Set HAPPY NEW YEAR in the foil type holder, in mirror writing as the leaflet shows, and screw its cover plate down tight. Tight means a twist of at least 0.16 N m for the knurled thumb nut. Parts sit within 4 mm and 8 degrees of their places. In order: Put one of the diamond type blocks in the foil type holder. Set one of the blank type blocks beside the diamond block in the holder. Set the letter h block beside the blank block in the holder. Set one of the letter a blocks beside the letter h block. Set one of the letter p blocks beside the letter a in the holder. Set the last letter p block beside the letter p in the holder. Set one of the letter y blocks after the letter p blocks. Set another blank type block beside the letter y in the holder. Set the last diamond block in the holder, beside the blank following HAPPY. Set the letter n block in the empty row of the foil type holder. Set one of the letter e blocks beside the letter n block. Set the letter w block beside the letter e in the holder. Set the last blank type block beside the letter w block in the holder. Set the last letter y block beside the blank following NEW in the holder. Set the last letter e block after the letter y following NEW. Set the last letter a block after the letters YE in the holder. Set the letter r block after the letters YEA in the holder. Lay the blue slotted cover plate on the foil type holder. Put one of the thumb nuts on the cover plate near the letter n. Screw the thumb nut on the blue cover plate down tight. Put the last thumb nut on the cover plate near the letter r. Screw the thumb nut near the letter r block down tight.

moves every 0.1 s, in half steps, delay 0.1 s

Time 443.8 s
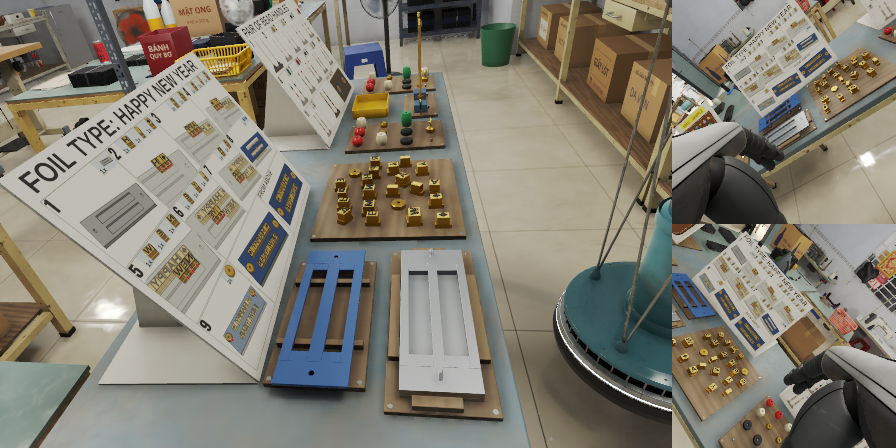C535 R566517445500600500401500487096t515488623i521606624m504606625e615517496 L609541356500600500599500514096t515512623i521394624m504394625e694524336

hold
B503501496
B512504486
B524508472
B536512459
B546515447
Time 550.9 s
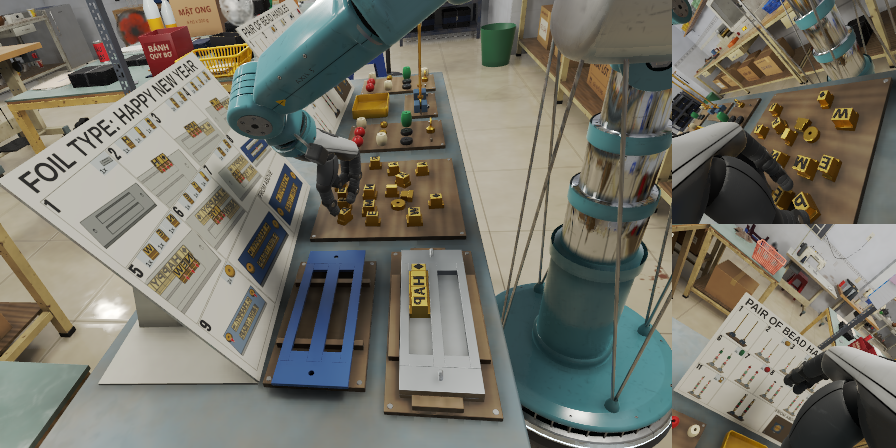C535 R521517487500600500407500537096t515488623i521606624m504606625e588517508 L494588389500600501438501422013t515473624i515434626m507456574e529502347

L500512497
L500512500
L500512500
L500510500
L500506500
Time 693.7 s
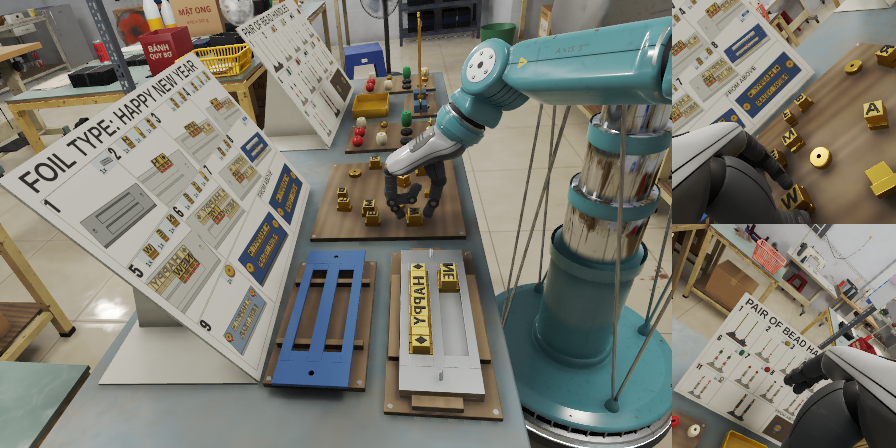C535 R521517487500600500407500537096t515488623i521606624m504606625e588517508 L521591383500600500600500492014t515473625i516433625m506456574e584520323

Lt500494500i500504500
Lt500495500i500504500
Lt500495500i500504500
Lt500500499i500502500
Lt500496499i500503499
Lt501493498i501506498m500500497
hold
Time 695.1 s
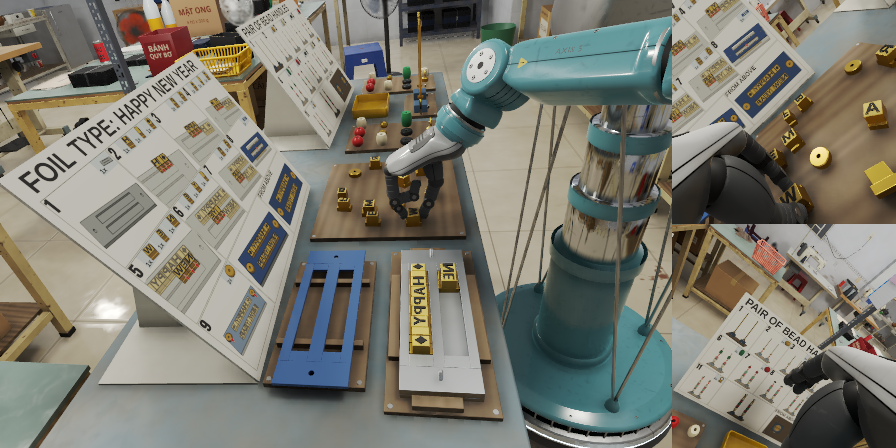C535 R521517487500600500407500537096t515488623i521606624m504606625e588517508 L521591383500600500600500492005t515467624i515438625m506456568e584520323

L500498500
Lm500499498
L500496500
L500494500
L500490500
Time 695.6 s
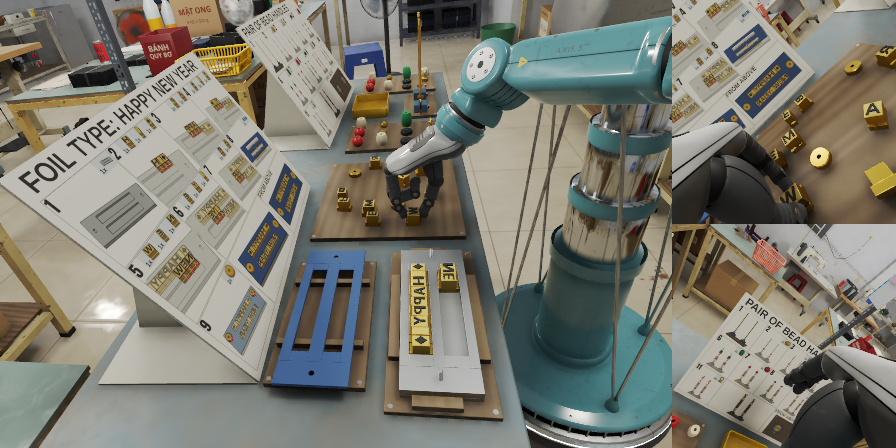C535 R521517487500600500407500537096t515488623i521606624m504606625e588517508 L521591383500600500600500492005t515467624i515438625m506455564e584520322

L499490502
L499490502
L499488502
L500488500
L501490498
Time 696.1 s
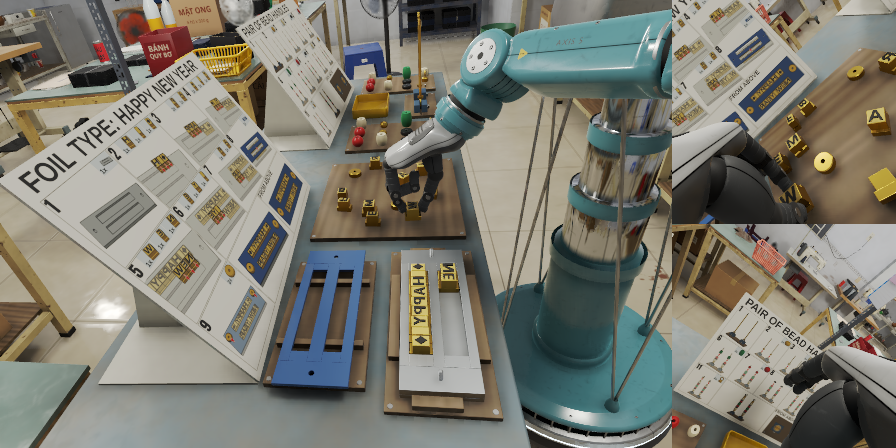C535 R521517487500600500407500537096t515488623i521606624m504606625e588517508 L521588383500600500600500492005t515467624i515438625m506455564e584519322

L501492498
L500490500
L500490500
L501490498
L504492495
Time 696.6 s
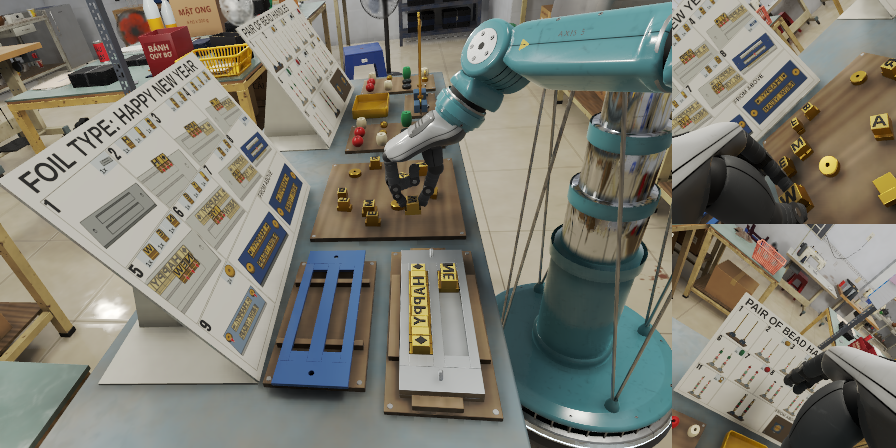C535 R521517487500600500407500537096t515488623i521606624m504606625e588517508 L521585383500600500600500492005t515467624i515438625m506455564e584518321

L504494491
L505496486
L506496482500502500500
L507498480
L507500480
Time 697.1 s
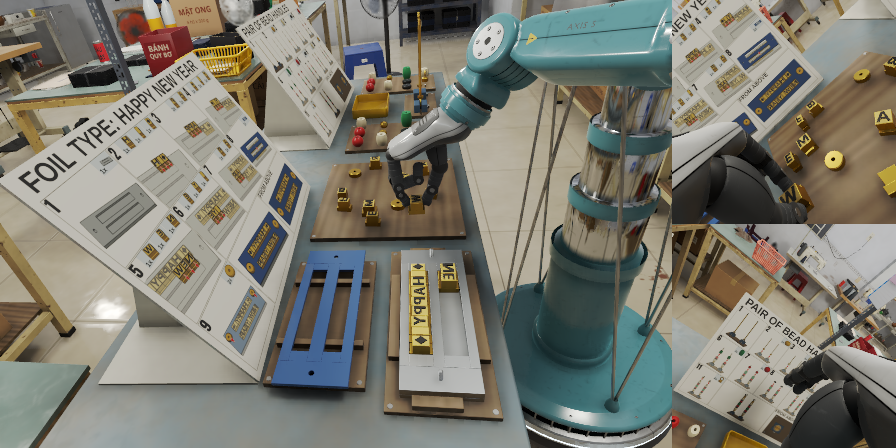C535 R521517487500600500407500537096t515488623i521606624m504606625e588517508 L522584379500600500600500492005t515467624i515438625m506455564e584515317

L506500479
L507500478
L507500480
L506498482
L504498481
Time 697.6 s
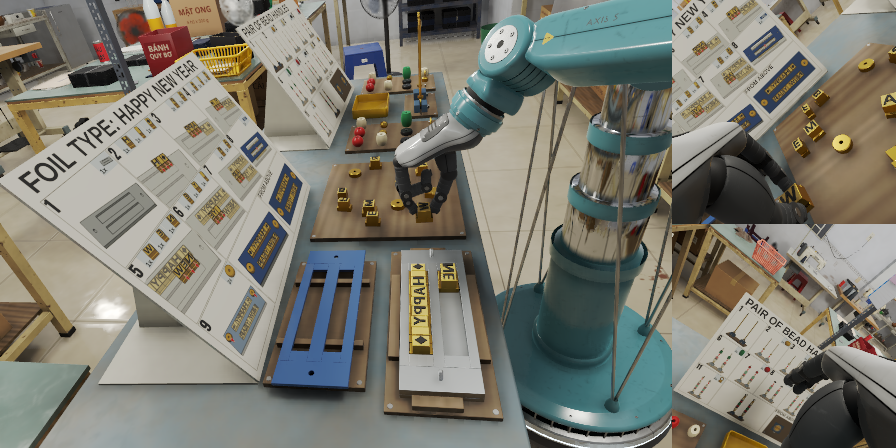C535 R521517487500600500407500537096t515488623i521606624m504606625e588517508 L524584374500600500600500491005t515467624i515438625m506455564e586511313

L506500479
L507502480e499480484
L504500481499502502500
L504500481
L503498480
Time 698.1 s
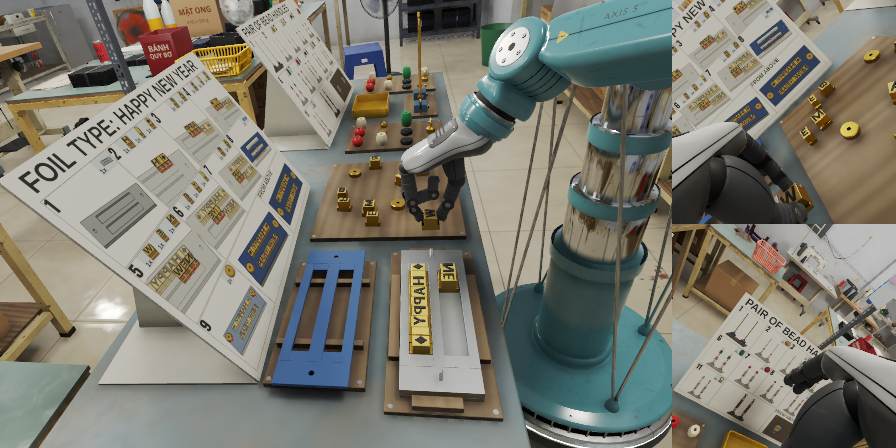C535 R521517487500600500407500537096t515488623i521606624m504606625e588517508 L526584369500600500600500491005t515467624i515438625m506455564e586506309

L506500479
L504500481
L503502480
L501502478
L501500478
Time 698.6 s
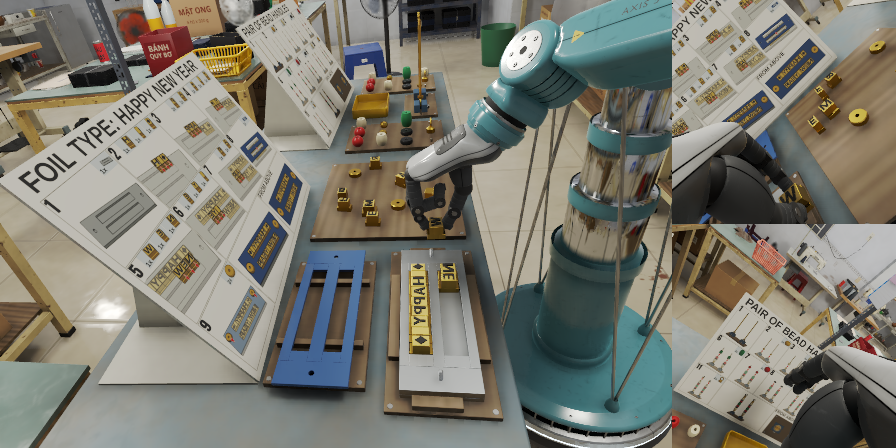C535 R521517487500600500407500537096t515488623i521606624m504606625e588517508 L527584364500600500600500491005t515467624i515438625m506455564e587502307

L503498480
L503498480500502500500
L503500480
L501500478
L500498477
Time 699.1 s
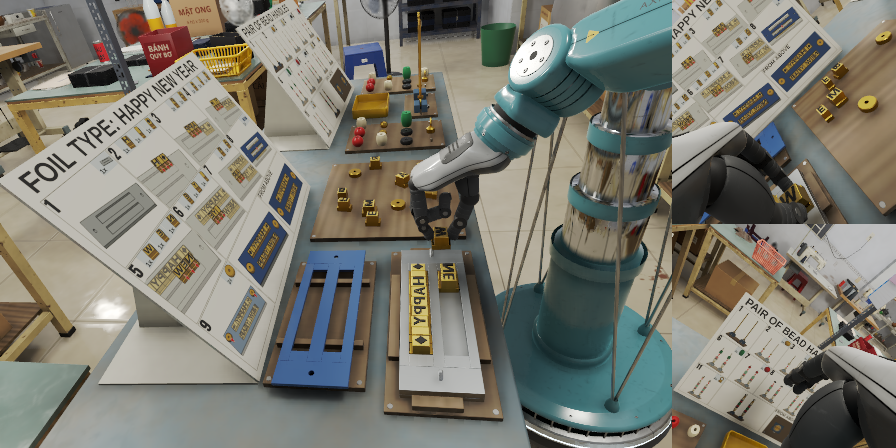C535 R521517487500600500407500537096t515488623i521606624m504606625e588517508 L527584359500600500599500490005t515467624i515438625m506455564e587498304

L498498479
L500500480
L501500478
L501500476
L500500477
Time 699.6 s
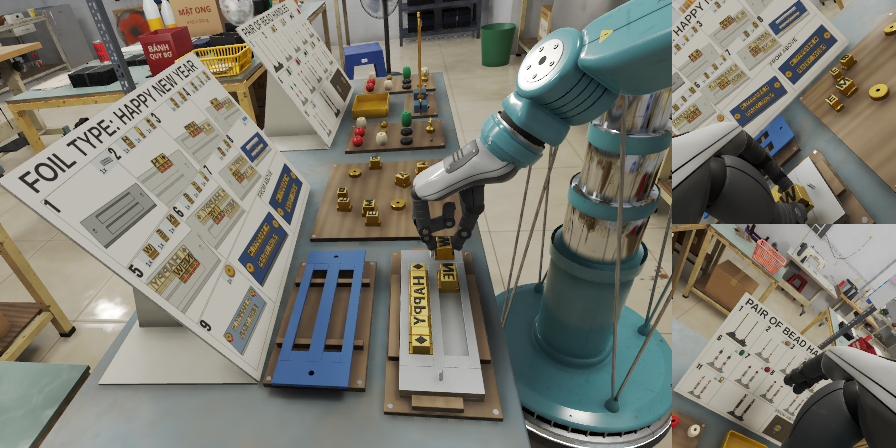C535 R521517487500600500407500537096t515488623i521606624m504606625e588517508 L527584352500600500599500490005t515467624i515438625m506455564e588493302

L498498479500502500500e492480491
L498500479
L497502478
L498502479
L500500480
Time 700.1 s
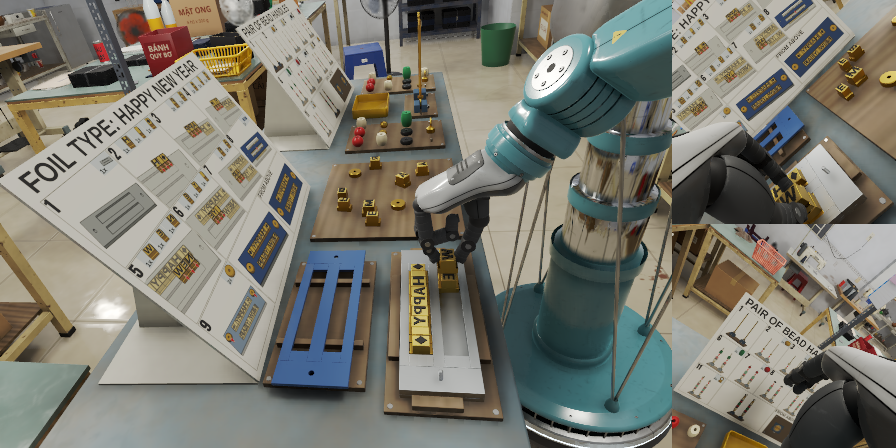C535 R521517487500600500407500537096t515488623i521606624m504606625e588517508 L527584347500600500599500489005t515467624i515438625m506455564e587490301

L500498480
L498498479
L498500479
L500502480
L499504484
